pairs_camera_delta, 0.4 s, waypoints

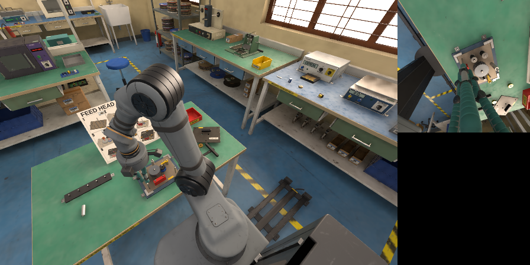R -235 200 701, 0 69 73, -83 -40 38, 13. Base. Camera 762, 0 -69 -72

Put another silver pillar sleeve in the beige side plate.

position x=+0 y=+5 z=+4 grip=-6 | base forward=+0 left=+0 turn_left=+0.0
